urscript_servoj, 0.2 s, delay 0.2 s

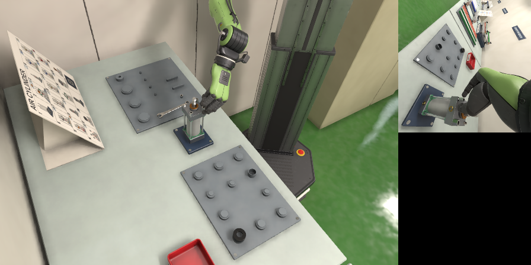R joints -23 35 118 -57 -3, 381 -372 161, 9 -55 -83, 96 27 -8, 8, tips 15 30 125, 16 63 126, 7 43 74, -10 41 66. Torso joints 945. Base. Camera 1085 -334 881, -64 -5 -77, -11 99 3
servoj([-0.3973, 0.6106, 2.0522, -0.9925, -0.0578])
rq_move(233)
set_thumb([0.015, 0.030, 0.125])
set_index([0.016, 0.063, 0.126])
set_middle([0.007, 0.043, 0.074])
set_ring([-0.010, 0.041, 0.066])
set_torso([0.945])
set_base([0.000, 0.000, 0.0000])

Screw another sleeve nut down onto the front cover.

servoj([-0.4250, 0.6170, 2.0494, -0.9216, -0.1891])
rq_move(240)
set_thumb([0.016, 0.032, 0.125])
set_index([0.016, 0.061, 0.126])
set_middle([0.006, 0.043, 0.073])
set_ring([-0.010, 0.041, 0.065])
set_base([0.000, 0.000, 0.0003])
